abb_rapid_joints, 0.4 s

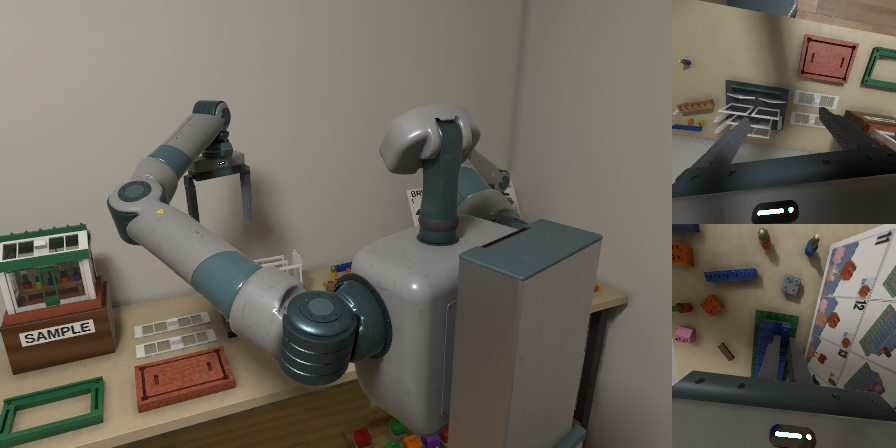R joints 117 18 116 96 -116 -56 6, 415 -691 871, 0 0 -100, 96 -28 -1, 14. L joints 105 17 -76 72 98 -111 59, 668 81 1123, 0 0 -100, 0 100 0, 128. Torso joints 628. Base. Camera -455 619 1561, 73 -59 -35, -63 -77 -2
T_ROB_R: MoveAbsJ [116.5,18.3,115.9,95.8,-116.4,-56.1,6.5], vmax, fine, tool0;
T_ROB_R: g_MoveTo 14.5;
T_ROB_L: MoveAbsJ [104.7,16.8,-75.9,72.3,98.3,-111.4,58.7], vmax, fine, tool0;
T_ROB_L: g_MoveTo 128.0;
Set_torso [627.8];
Set_base [0.0,0.0,0.0];

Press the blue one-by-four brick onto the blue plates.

T_ROB_R: MoveAbsJ [116.5,19.2,117.1,95.6,-116.6,-54.5,6.4], vmax, fine, tool0;
T_ROB_R: g_MoveTo 0.0;
Set_base [0.0,-0.1,0.0];
